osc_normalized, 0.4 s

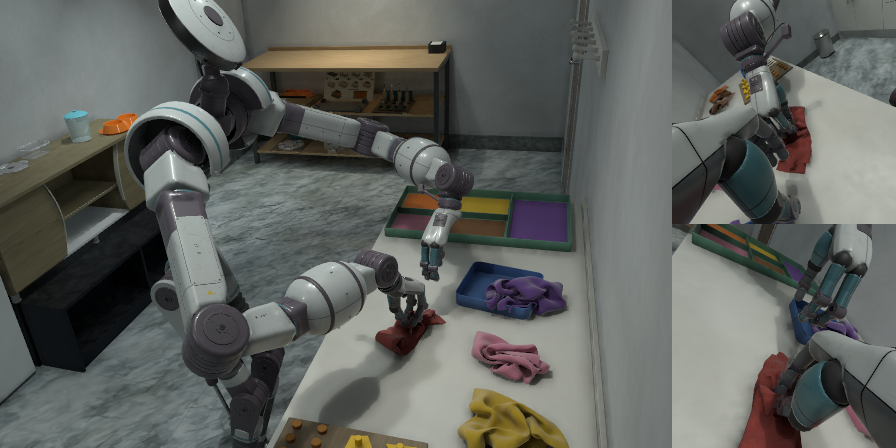R 563 -113 41, 0 0 -100, 65 76 0, 0, tips 22 53 150, 32 69 154, 6 67 152. L 629 37 118, 0 0 -100, 24 97 0, 55, tips 21 -20 153, 30 -96 155, 6 -95 155. Base. Camera 716 -1452 1024, -21 87 -45, 98 20 -7

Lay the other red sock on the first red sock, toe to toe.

[0.006, 0.011, 0.000, 0.000, 0.000, 0.000, 1.00, -0.017, -0.139, 0.060, 0.006, 0.101, 0.042, -0.004, 0.061, 0.026, 0.000, 0.000, 0.000, 0.000, 0.000, 0.000, 0.08, 0.000, 0.000, 0.000, 0.000, 0.000, 0.000, 0.000, 0.000, 0.000, 0.000, 0.000, 0.000]
